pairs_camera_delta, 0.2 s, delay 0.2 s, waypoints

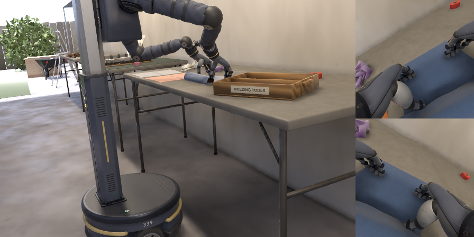R 222 -219 1845, -7 91 40, 92 -10 38, 74, tips 15 2 125, 21 91 125, 4 91 125, -12 92 121, -28 93 108. L 165 -248 1977, 9 100 3, -92 9 -38, 70, tips 15 -5 125, 21 -90 125, 4 -89 125, -13 -91 121, -28 -92 108. Base. Camera 1086, -8 -97 -25

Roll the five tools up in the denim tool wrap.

R: position x=+2 y=+3 z=+1 rotation rx=-0.3 ry=-0.2 rz=+1.0 grip=-13 thumb thumb_x=+0 thumb_y=+11 thumb_z=+0 index index_x=-1 index_y=-7 index_z=+0 middle middle_x=+0 middle_y=-3 middle_z=+0 ring ring_x=+0 ring_y=-6 ring_z=+0 little little_x=+0 little_y=-5 little_z=+1 | L: position x=+0 y=+3 z=+2 rotation rx=-0.2 ry=-0.2 rz=+0.5 grip=+3 thumb thumb_x=+0 thumb_y=+1 thumb_z=+0 index index_x=+0 index_y=-1 index_z=+0 middle middle_x=-1 middle_y=-3 middle_z=+1 ring ring_x=+1 ring_y=-2 ring_z=+1 little little_x=+0 little_y=+1 little_z=+1 | base forward=+0 left=+0 turn_left=+0.0
